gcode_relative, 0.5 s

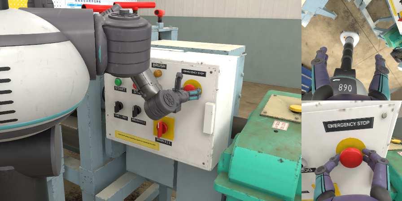R 315 -415 1061, 70 -71 0, -71 -70 0, 37, tips 0 -25 96, 8 24 97, -8 23 97. L 275 -23 1220, 0 0 -100, 0 -100 0, 83, tips 0 50 96, 8 -49 97, -8 -49 97. Camera -440 -129 1280, 93 -21 -30, -21 -98 2

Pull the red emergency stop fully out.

T1 G91 G1 X0.0 Y0.0 Z0.0 A0.0 B0.0 C0.0 S0.0
T1 M100 (thumb) 0.0 28.7 -15.2
T1 M100 (index) 0.0 -19.1 -8.5
T1 M100 (middle) 0.0 -19.0 -8.8
